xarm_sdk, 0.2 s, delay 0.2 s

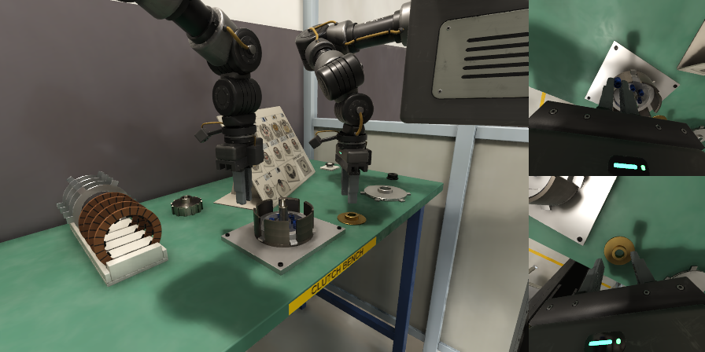R 286 -135 70, 0 0 -100, 57 -82 0, 48. L 441 86 110, 0 0 -100, 10 -99 0, 12. Base. Camera 71 524 328, 56 -78 -29, -82 -57 -4
right.set_servo_cartesian([285.6, -134.9, 70.2, -179.8, -0.1, 35.0])
right.set_gripper_position(370)
left.set_servo_cartesian([440.9, 86.1, 110.4, 179.9, 0.0, 5.8])
left.set_gripper_position(92)
base.move(0.0, 0.0, 0.0)

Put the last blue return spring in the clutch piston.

right.set_servo_cartesian([279.3, -141.8, 40.1, -180.0, 0.0, 32.9])
left.set_servo_cartesian([398.6, 76.8, 116.6, 179.9, 0.3, -12.5])
left.set_gripper_position(0)
